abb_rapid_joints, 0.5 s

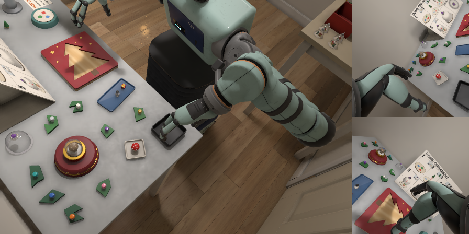R joints 132 72 -66 132 -129 117 -129, 459 -111 197, 0 0 -100, 100 0 0, 81, tips 13 -10 103, 18 89 104, 3 90 105. L joints 56 99 5 118 131 -104 63, 491 313 211, -1 0 -100, -96 27 1, 69, tips 13 -1 105, 18 -81 106, 3 -84 105. Torso joints 77. Base. Camera 754 443 725, -45 -26 -85, -74 64 20
T_ROB_R: MoveAbsJ [131.8,71.6,-66.4,131.8,-129.2,116.7,-129.0], vmax, fine, tool0;
T_ROB_R: g_MoveTo 80.6;
T_ROB_R: Set_thumb [12.6,-10.3,103.3];
T_ROB_R: Set_index [17.8,89.0,104.3];
T_ROB_R: Set_middle [3.4,89.6,105.3];
T_ROB_L: MoveAbsJ [56.4,98.6,5.5,118.4,131.2,-104.2,62.8], vmax, fine, tool0;
T_ROB_L: g_MoveTo 69.0;
T_ROB_L: Set_thumb [12.9,-0.5,105.2];
T_ROB_L: Set_index [17.7,-80.5,106.0];
T_ROB_L: Set_middle [3.5,-83.7,105.2];
Set_torso [76.7];
Set_base [0.0,0.0,0.0];

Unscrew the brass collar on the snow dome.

T_ROB_R: MoveAbsJ [131.6,71.7,-66.3,131.9,-129.2,116.6,-128.9], vmax, fine, tool0;
T_ROB_L: MoveAbsJ [74.4,81.8,-12.9,110.9,126.5,-106.5,49.5], vmax, fine, tool0;
T_ROB_L: g_MoveTo 74.3;
T_ROB_L: Set_thumb [12.9,4.5,104.2];
T_ROB_L: Set_index [17.7,-82.5,105.0];
T_ROB_L: Set_middle [3.5,-82.8,105.2];
